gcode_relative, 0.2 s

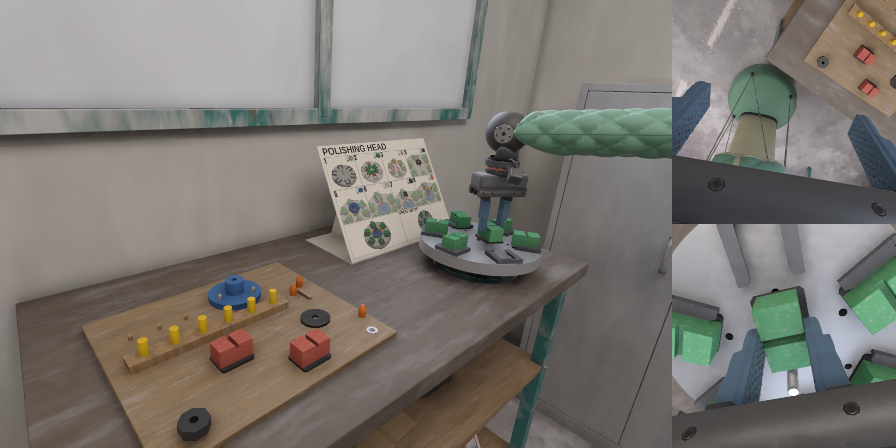R 321 -826 120, 0 0 -100, 81 59 0, 32. L 637 -24 532, 0 0 -100, 0 -100 0, 110. Camera 272 71 401, 42 -84 -33, -89 -45 4

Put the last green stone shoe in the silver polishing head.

T1 G91 G1 X-0.4 Y-1.6 Z-13.2 A0.0 B0.0 C0.0 S19.7
T2 G91 G1 X0.7 Y-0.1 Z-0.3
